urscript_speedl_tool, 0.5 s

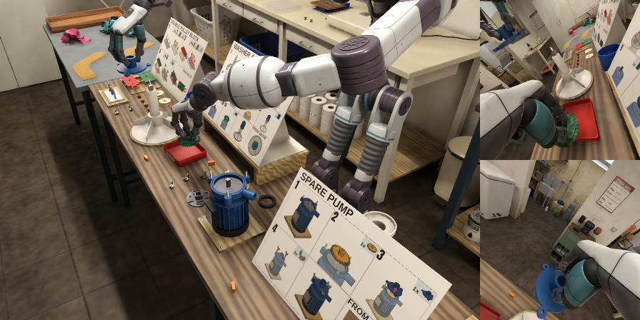R -381 522 1307, -5 100 -4, -80 -7 -59, 23, tips 22 37 153, 34 80 155, 8 80 154. L -196 755 1192, -5 100 4, 83 6 -56, 11, tips 21 -39 153, 33 -69 155, 8 -72 154. Base. Camera 879, -1 59 81, 100 2 0

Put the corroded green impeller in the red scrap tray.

speedl(in_tool([0.000, 0.000, 0.000, 0.00, 0.00, 0.00]), a=5) # right
rq_move(238) # right
set_thumb([0.000, 0.000, 0.000]) # right
set_index([0.000, 0.000, 0.000]) # right
set_middle([0.000, 0.000, 0.000]) # right
speedl(in_tool([0.054, -0.079, 0.087, 0.00, 0.00, 0.00]), a=5) # left
rq_move(255) # left
set_thumb([0.000, 0.000, 0.000]) # left
set_index([0.000, 0.000, 0.000]) # left
set_middle([0.000, 0.000, 0.000]) # left
set_base([0.000, 0.000, 0.000])
